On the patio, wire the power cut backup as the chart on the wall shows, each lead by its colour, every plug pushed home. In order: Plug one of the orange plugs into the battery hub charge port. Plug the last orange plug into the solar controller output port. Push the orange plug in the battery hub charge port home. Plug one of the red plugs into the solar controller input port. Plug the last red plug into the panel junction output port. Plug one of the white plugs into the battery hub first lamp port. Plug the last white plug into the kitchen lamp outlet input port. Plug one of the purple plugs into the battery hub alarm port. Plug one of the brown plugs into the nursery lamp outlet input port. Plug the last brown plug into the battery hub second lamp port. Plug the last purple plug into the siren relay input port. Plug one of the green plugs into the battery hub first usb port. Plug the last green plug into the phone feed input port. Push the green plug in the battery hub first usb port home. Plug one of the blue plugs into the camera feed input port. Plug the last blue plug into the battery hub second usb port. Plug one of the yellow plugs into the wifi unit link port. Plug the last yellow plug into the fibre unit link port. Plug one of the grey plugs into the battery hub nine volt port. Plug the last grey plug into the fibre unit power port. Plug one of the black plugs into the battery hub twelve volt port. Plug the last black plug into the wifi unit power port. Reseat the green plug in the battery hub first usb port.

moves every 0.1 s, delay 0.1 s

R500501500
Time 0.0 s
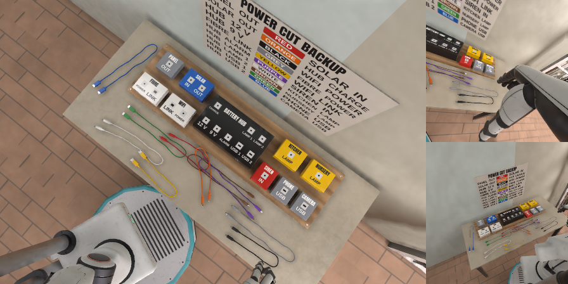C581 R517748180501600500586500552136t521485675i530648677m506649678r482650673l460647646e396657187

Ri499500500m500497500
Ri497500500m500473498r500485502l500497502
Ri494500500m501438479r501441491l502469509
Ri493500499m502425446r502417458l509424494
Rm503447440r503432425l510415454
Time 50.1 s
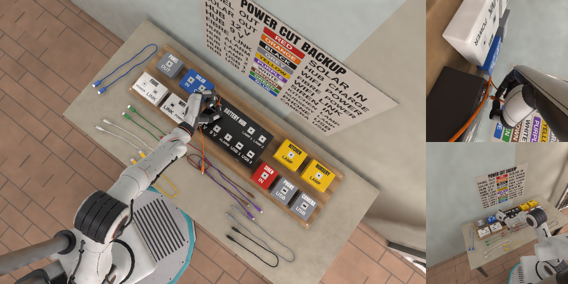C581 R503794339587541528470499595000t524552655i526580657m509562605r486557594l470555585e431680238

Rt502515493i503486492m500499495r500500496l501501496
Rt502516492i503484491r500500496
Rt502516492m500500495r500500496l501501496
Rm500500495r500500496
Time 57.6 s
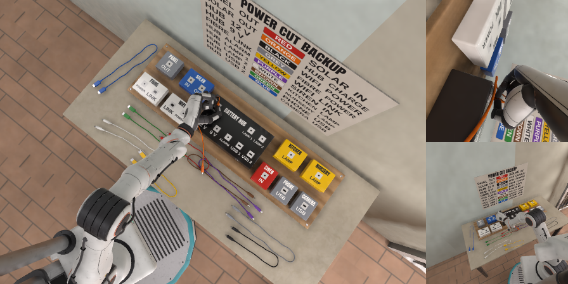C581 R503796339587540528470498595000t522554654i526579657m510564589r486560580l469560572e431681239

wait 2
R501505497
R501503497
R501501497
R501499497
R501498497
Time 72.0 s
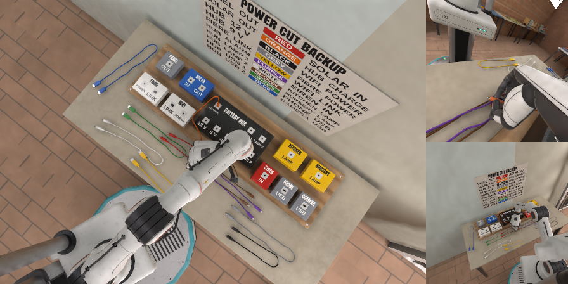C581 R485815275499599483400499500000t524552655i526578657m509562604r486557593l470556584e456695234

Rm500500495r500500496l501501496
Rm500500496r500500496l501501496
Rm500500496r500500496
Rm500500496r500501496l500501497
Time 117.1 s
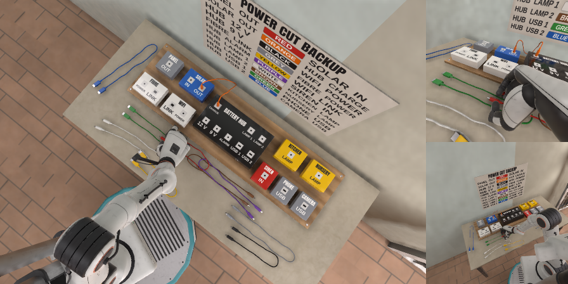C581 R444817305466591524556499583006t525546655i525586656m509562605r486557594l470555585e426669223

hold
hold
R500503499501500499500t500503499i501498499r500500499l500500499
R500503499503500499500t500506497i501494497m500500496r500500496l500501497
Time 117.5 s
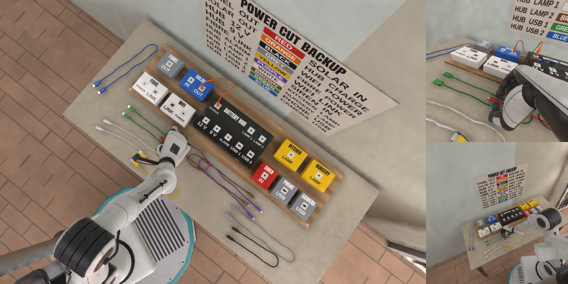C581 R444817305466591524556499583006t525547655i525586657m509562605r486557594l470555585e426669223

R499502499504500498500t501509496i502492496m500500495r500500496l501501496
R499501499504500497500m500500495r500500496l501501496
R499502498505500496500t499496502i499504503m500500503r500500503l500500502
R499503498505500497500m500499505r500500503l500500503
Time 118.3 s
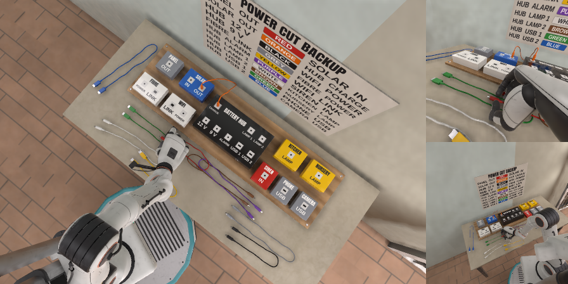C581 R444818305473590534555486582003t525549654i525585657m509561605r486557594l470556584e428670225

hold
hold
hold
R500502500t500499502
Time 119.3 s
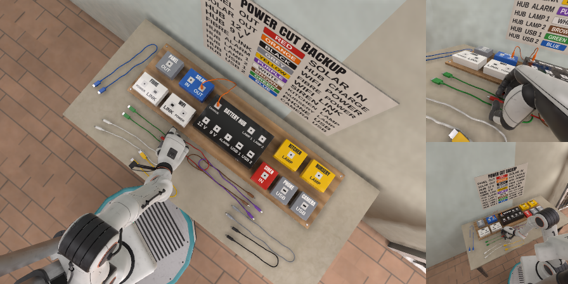C581 R444818305473590534555486582000t525551655i526582657m508561605r486557594l470555585e428671225

Rt499503500i500495500
Rt499503500i500495500
Rt499500499i500498498
Rt500504498i501495497m500501498r500501498l501500498
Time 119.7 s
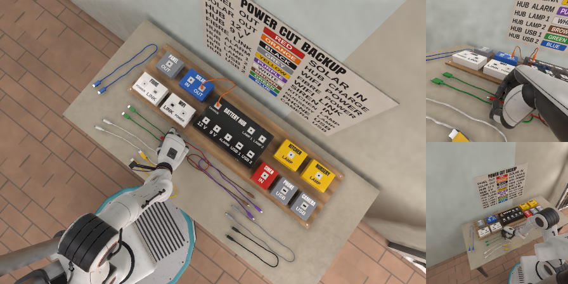C581 R444818305473590534555486582000t525553655i526579658m508561605r486557594l470555585e428671225

Rt500506497i501493496m501500495r500500496l501501496
Rt500507497i501492496r500500496
Rm500500495r500500496l501501496
Rm500500495r500500496l501501496
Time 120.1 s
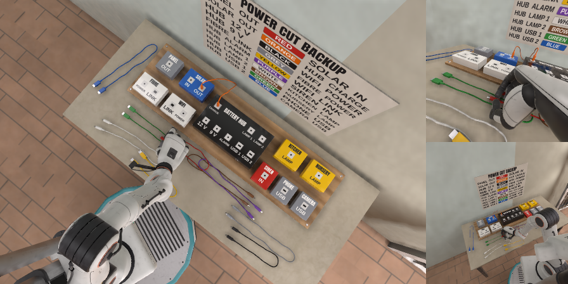C581 R444818305473590534555486582000t525552655i526579657m509561600r486557590l470556581e428671225

Rr500500496
Rm500500496r500501496l500501497
Rm500500496r500501496l500500497
Rm500500496r500501496l500501497
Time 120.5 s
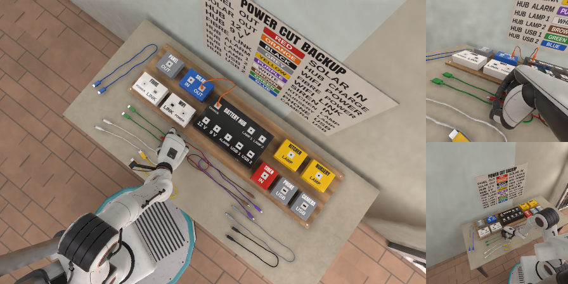C581 R444818305473590534555486582000t525552655i526579657m509562595r486558585l470558576e428671225

Rm500501496r499501497l500501497
hold
Rm500502498r499502498l500501498
hold
hold
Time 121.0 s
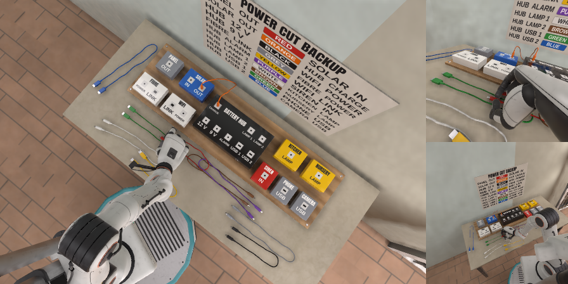C581 R444818305473590534555486582000t525552655i526579657m509563589r486559580l469559572e428671225

R500499499t501508497r500502499
R499498499i502491496
R499495500t501509496
R500493500
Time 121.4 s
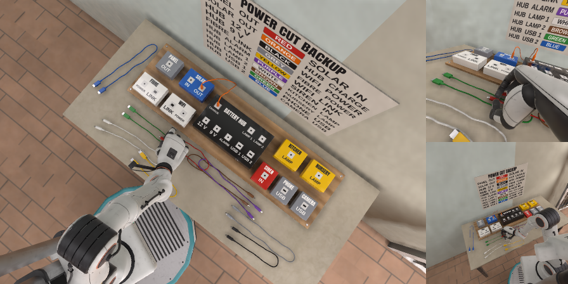C581 R444817305473590534555486582000t525552655i526578657m509564589r486561579l469559572e427670224

R500491500
R500490500
R500488500
R500487499
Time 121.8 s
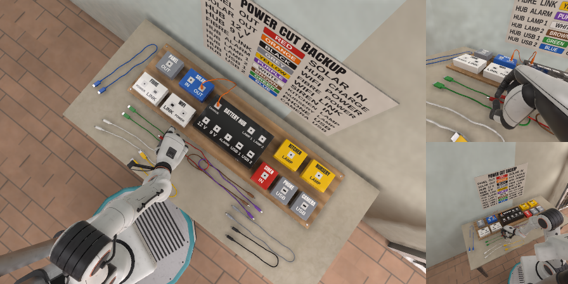C581 R444812305473590534555486582000t525552655i527578657m509564589r486561579l469559572e425668221

R500487499
R500487499
R500489500
R500492500
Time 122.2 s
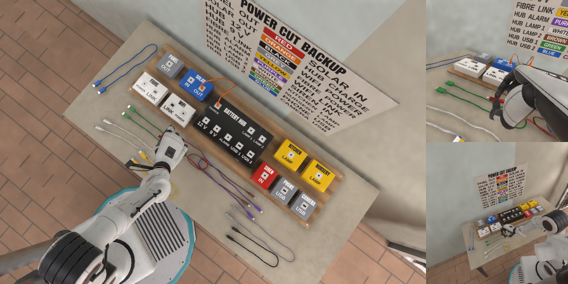C581 R444806305473590534555486582000t525552655i527578657m509564589r486561579l469559572e421664216

R500496500
hold
hold
hold
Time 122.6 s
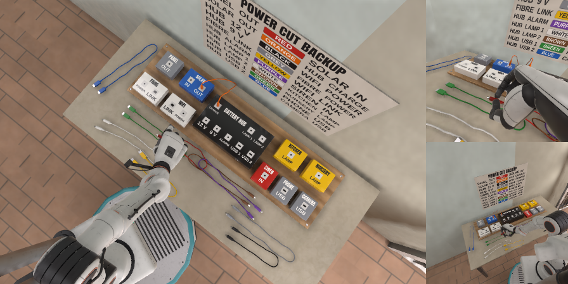C581 R444804305473590534555486582000t525552655i527578657m509564589r486561579l469559572e420663213

R502498499501500500500
R504494498502500499500
R507489496503499497500
R509485495503498496500
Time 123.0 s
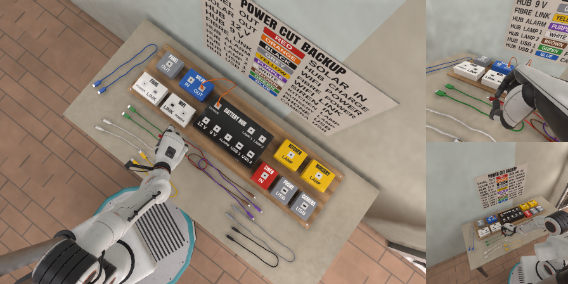C581 R445802305474590536555483582000t525552655i527578657m509564589r486561579l469559572e420663212

R511481495504498496500
R512480495504498496500
R513479495504498495500
R513478496504498494500
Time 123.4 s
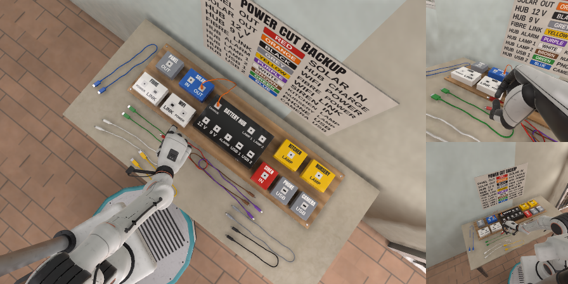C581 R451793303479589540551475582000t525552655i527578657m509564589r486561579l469559572e417660206

R513478496504498494500
R514478495504498494500
R514477495504497494500
R513477496504497494500
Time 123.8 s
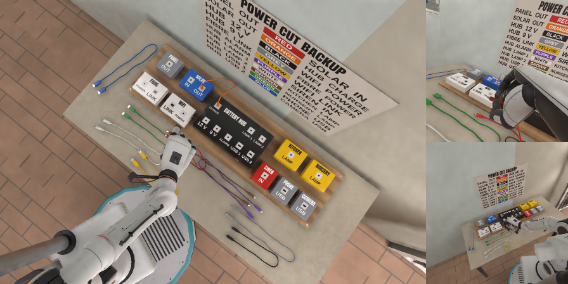C581 R457783301486588545546465582000t525552655i527578657m509564589r486561579l469559572e413658198

R513477494504498494500
R513477493503499494500
R512477491503499493500
R512478490503499493500
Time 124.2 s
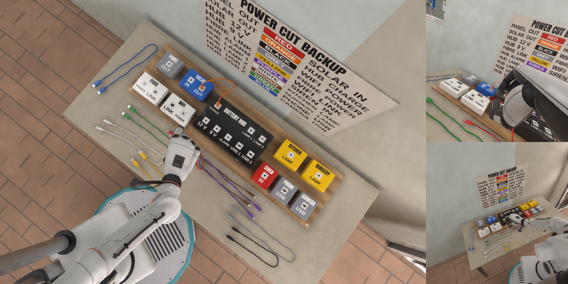C581 R463772299493587550540457581000t525552655i527578657m509564589r486561579l469559572e408657192

R511479489503499494500
R512479490502499494500
R512479489502500493500
R512478489502500493500
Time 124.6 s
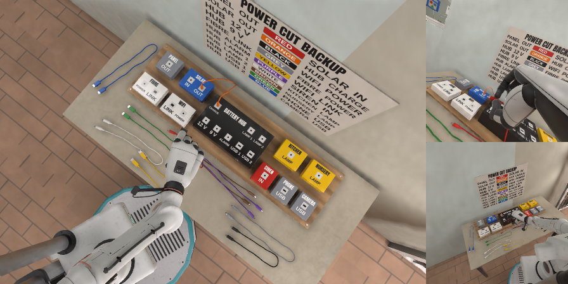C581 R468762295501585553534450580000t525552655i527578657m509564589r486561579l469559572e402657186

R512479488502499493500
R513480489501499493500
R512479489501500493500
R511478490501500492500
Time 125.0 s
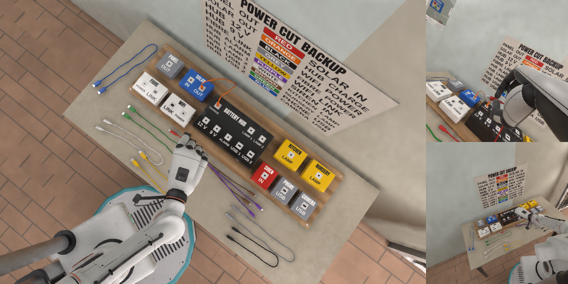C581 R474752290510583555527444578000t525552655i527578657m509564589r486561579l469559572e396657182

R509477492501499492500
R507476495501498492500
R504475496500496491500
R502474496500496490500
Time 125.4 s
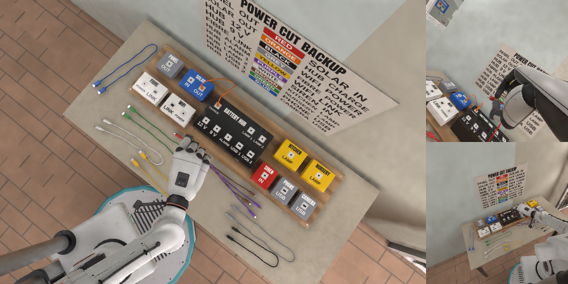C581 R478741287519580557518440578000t525552655i527578657m509564589r486561579l469559572e389658178

R502473496500496490500
R501474497500496491500
R501473498500496491500
R501474498499496490500
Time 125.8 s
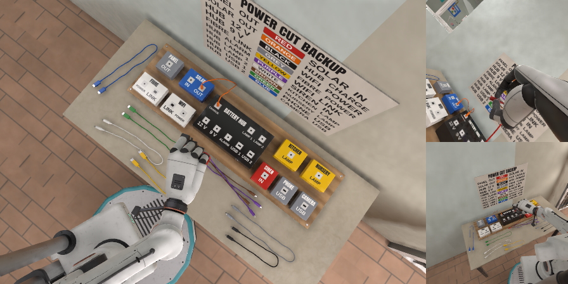C581 R479729285527576558504438579000t525552655i527578657m509564589r486561579l469559572e383659175

R501474498499496490500
R501474498499496490500
R501474498499495490500
R502474498499496490500
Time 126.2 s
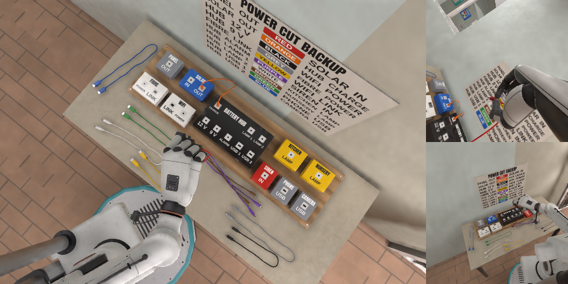C581 R480716285535573559490440579000t525552655i527578657m509564589r486561579l469559572e379661173

R502473498498496490500
R501474498498496491500
R501474497498497491500
R500475496498497490500
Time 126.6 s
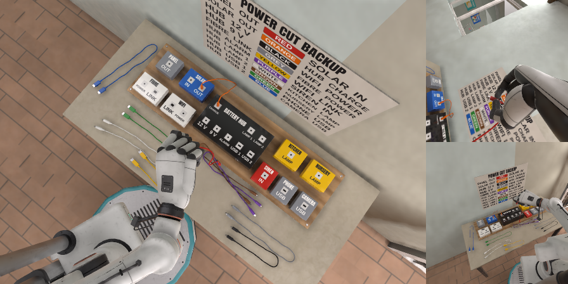C581 R481704284542569559477445580000t525552655i527578657m509564589r486561579l469559572e376661172

R501476497498497491500
R502480498498497492500
R502486499499498494500
R501492499500499497500
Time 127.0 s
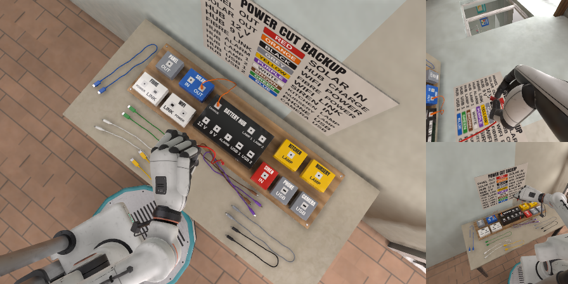C581 R482694283548564559466451580000t525552655i527578657m509564589r486561579l469559572e374662172

R500497500
R500499500500500499500
hold
hold
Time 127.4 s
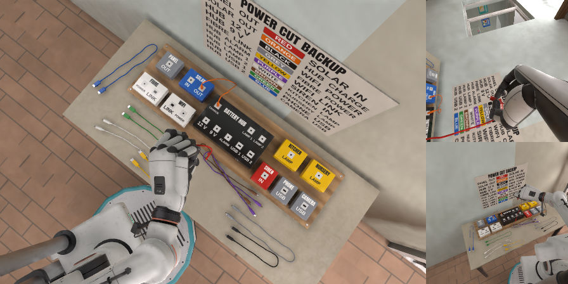C581 R482692283550563559465452580000t525552655i527578657m509564589r486561579l469559572e374662172

hold
hold
hold
hold
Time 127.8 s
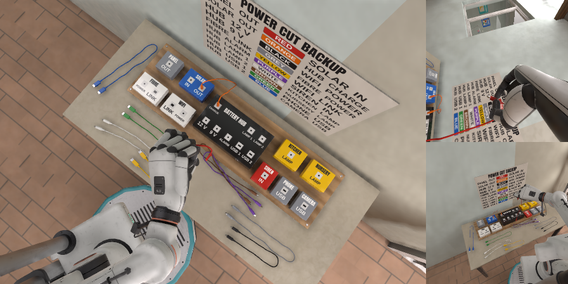C581 R482692283550563559465452580000t525552655i527578657m509564589r486561579l469559572e374662172

hold
hold
hold
hold
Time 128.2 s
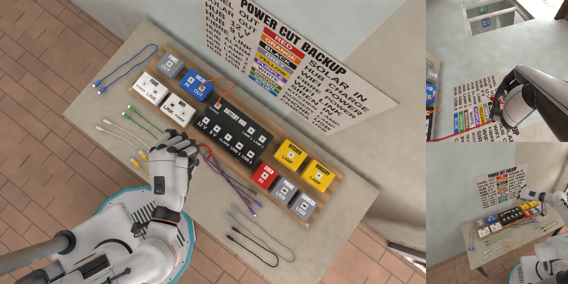C581 R482692283550563559465452580000t525552655i527578657m509564589r486561579l469559572e374662172

hold
hold
hold
hold
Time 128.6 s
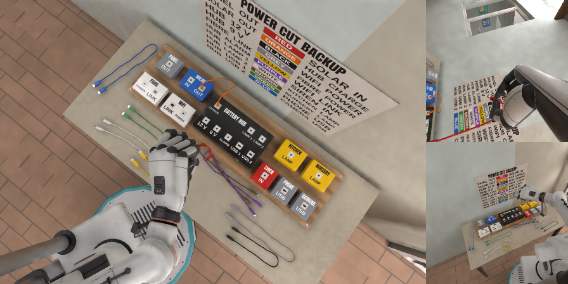C581 R482692283550563559465452580000t525552655i527578657m509564589r486561579l469559572e374662172

hold
hold
hold
hold
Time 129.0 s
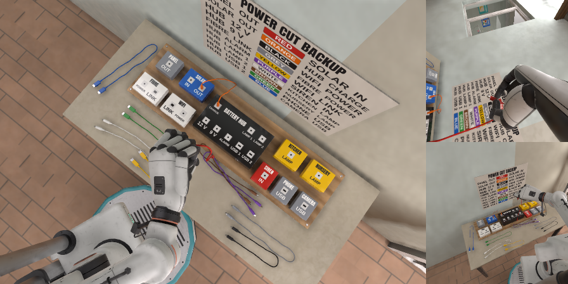C581 R482692283550563559465452580000t525552655i527578657m509564589r486561579l469559572e374662172

hold
hold
hold
hold
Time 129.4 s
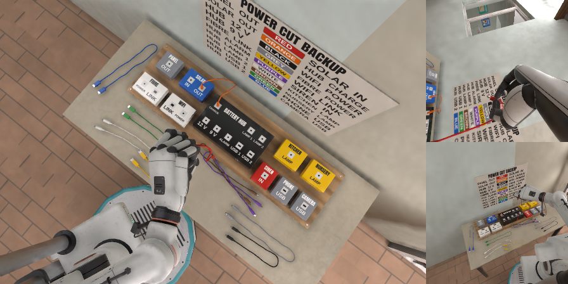C581 R482692283550563559465452580000t525552655i527578657m509564589r486561579l469559572e374662172

hold
hold
R497503499
R493504498500499500500
R487506497
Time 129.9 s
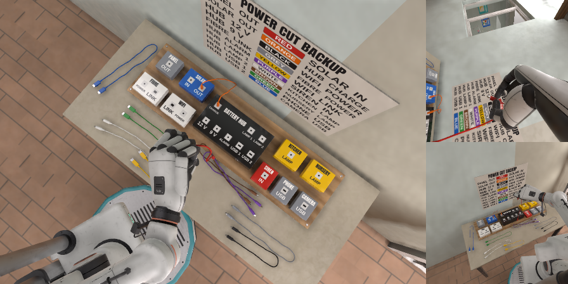C581 R481692283550563559465452580000t525552655i527578657m509564589r486561579l469559572e374662171

R482507496500498500500
R478509495
R476509495500498500500
R477509495500497500500
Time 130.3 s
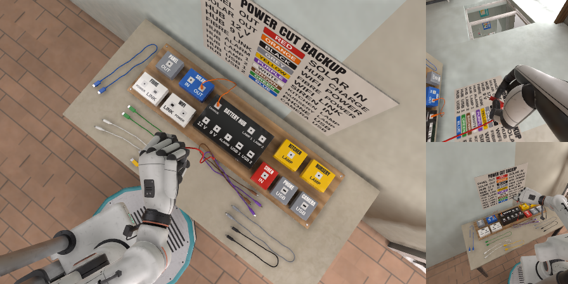C581 R474695281548563561463452580000t525552655i527578657m509564589r486561579l469559572e368665168

R486506497
hold
hold
hold
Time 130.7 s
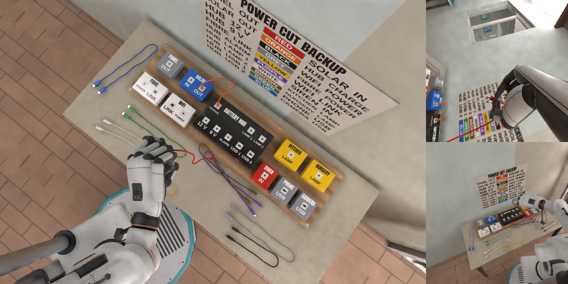C581 R467696280547563562461452579000t525552655i527578657m509564589r486561579l469559572e364667165

hold
hold
hold
hold
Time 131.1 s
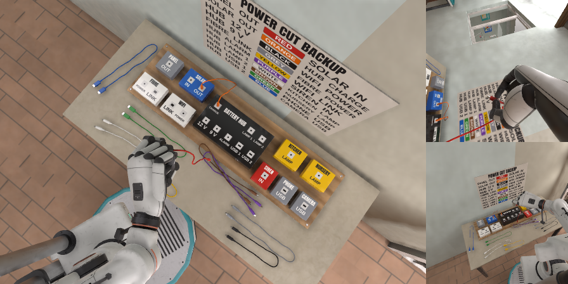C581 R468697280547563562461452579000t525552655i527578657m509564589r486561579l469559572e364667165

hold
hold
hold
hold
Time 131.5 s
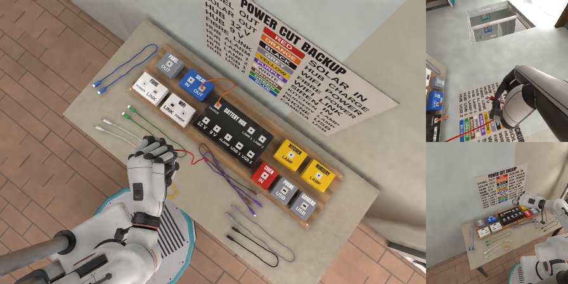C581 R468697280547563562461452579000t525552655i527578657m509564589r486561579l469559572e364667165

hold
hold
hold
hold
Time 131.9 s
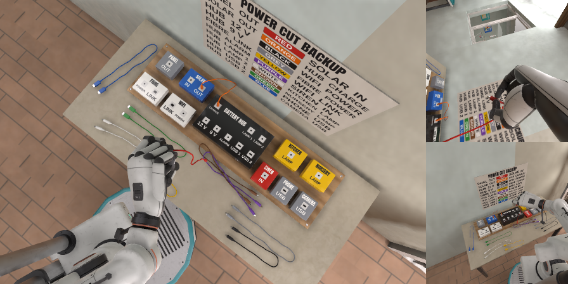C581 R468697280547563562461452579000t525552655i527578657m509564589r486561579l469559572e364667165

hold
hold
hold
hold
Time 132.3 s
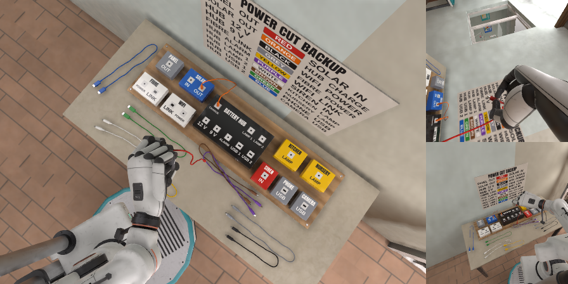C581 R468697280547563562461452579000t525552655i527578657m509564589r486561579l469559572e364667165

hold
hold
hold
hold
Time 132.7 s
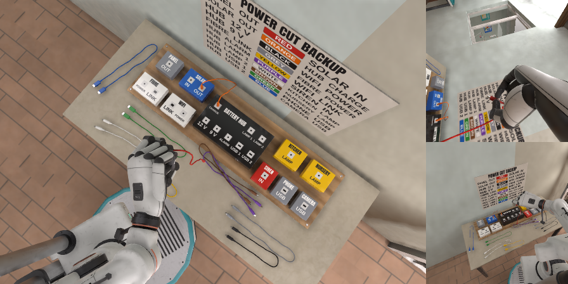C581 R468697280547563562461452579000t525552655i527578657m509564589r486561579l469559572e364667165

hold
hold
hold
hold
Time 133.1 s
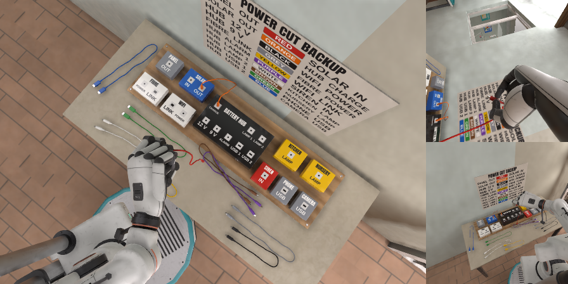C581 R468697280547563562461452579000t525552655i527578657m509564589r486561579l469559572e364667165

hold
hold
hold
hold
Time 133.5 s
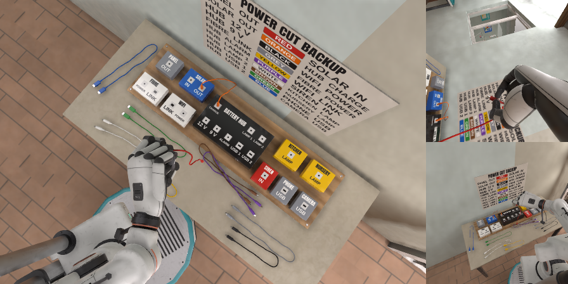C581 R468697280547563562461452579000t525552655i527578657m509564589r486561579l469559572e364667165

hold
hold
hold
hold
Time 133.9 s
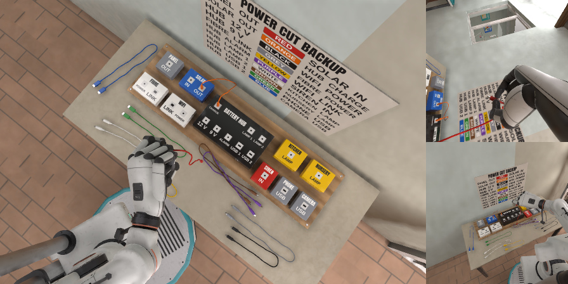C581 R468697280547563562461452579000t525552655i527578657m509564589r486561579l469559572e364667165

hold
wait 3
R498502499499500501500t501510495i501491494
R496502499498499502500t501511495i501490494
R494501499496497504500
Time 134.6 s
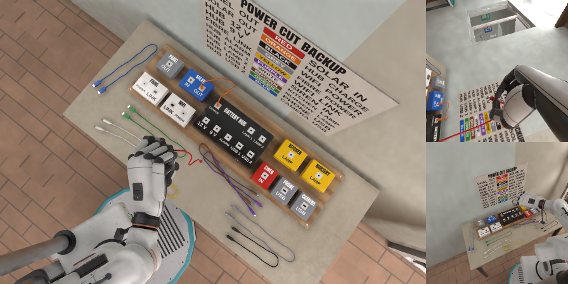C581 R467697280546564561461452579000t525552655i526578657m509564589r486561579l469559572e364667165

R493501499493496507500
R491501499492496508500
R490501500491495508500
R490503499490495509500
